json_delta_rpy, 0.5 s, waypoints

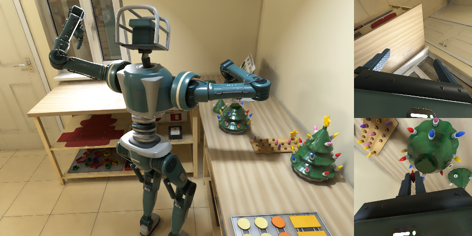R 425 -339 220, 23 -32 -92, -9 93 -35, 11. L 83 632 538, 5 64 -77, -2 77 64, 110. Base. Camera -808 -734 835, 71 49 -51, 54 -84 -5

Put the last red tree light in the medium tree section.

{"right": {"position": {"x": 20.2, "y": 105.9, "z": -25.1}, "rotation": {"roll": -5.4, "pitch": 5.7, "yaw": 13.7}, "grip": 0.08}, "left": {"position": {"x": -0.1, "y": 0.0, "z": -0.2}}, "base": {"forward": -0.1, "left": 0.0, "turn_left": 0.0}}
